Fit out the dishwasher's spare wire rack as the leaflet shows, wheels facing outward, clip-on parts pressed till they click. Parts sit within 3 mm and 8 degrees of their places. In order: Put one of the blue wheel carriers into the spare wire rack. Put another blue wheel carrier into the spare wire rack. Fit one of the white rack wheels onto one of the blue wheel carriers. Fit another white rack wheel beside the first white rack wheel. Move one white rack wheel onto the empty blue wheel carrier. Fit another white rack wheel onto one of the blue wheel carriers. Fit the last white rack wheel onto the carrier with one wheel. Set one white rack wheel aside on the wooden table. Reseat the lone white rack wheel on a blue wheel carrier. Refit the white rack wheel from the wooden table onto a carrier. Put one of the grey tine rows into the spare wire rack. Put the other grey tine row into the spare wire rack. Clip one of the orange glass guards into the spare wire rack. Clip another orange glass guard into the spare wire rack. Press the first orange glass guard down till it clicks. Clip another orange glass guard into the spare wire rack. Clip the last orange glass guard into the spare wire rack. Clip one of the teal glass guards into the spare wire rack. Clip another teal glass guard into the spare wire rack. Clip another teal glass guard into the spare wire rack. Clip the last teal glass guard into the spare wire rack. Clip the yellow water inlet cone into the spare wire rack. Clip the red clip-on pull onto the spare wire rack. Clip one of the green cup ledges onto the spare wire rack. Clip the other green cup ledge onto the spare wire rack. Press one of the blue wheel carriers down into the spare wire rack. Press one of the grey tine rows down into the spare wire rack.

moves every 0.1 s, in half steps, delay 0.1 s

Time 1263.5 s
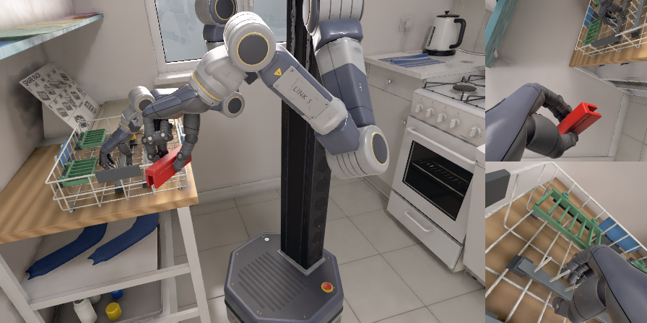C530 R397619450500600500404500473029t515524624i521569625m504569625r487570622l473572609e484586502 L465563360477593472592511461015t516469624i524440626m507439625r490457556l478459551e552572374

R505508489
R503502499
hold
R501498503
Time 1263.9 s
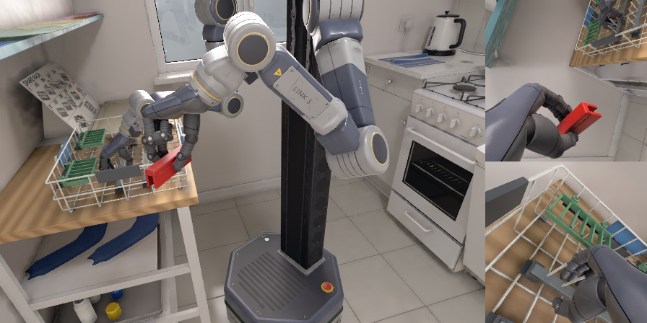C530 R398621446500600500404500473029t515524624i521569625m504569625r487570622l473572609e483586502 L465563360477593472592511461015t516469624i524440626m507439625r490457556l478459551e552572374

hold
hold
R497500501t500504500i500496500m500496500r500495500l500495500
Rt500508500i500492500m500492500r500494500l500491500
R497500501t500502500i501500500m500501500l500496500
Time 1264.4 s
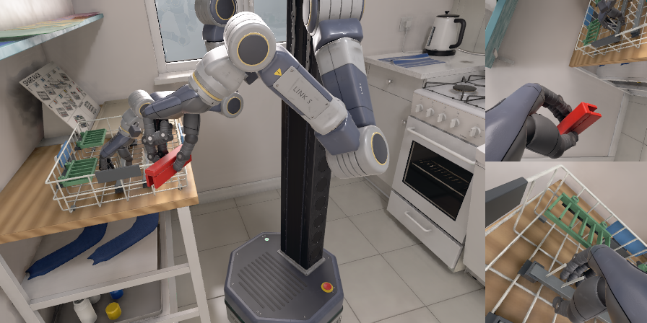C530 R398621446500600500404500473025t515526624i521567625m504567625r487568622l473569609e483586502 L465563360477593472592511461015t516469624i524440626m507439625r490457556l478459551e552572374

Rt500506499i500498500m501500500r500495499l500496500
Rt500503500i500496500m500496500r500495500l500496500
Ri500496500m500496500l500496500
Rt500497500i500496500m500496500r500499500
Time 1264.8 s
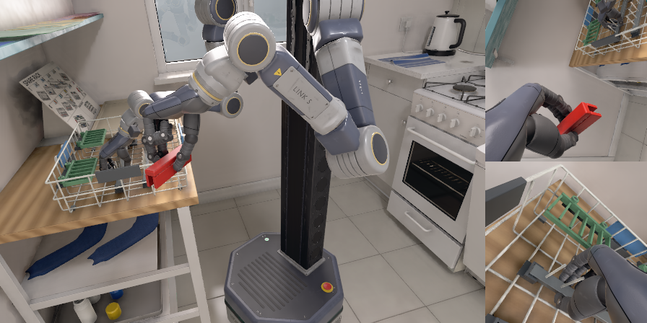C530 R397621446500600500404500473016t515531624i521562625m504563625r487562622l472562609e483586502 L465563360477593472592511461015t516469624i524440626m507439625r490457556l478459551e552572374

Rt500501500i500499500m500501500r500498499l500498500
Rt500506499i500498499m500499500
Rt501511497i500496498m500499499
Rt501511497i500495498
Rm500497499r501498499l500499500
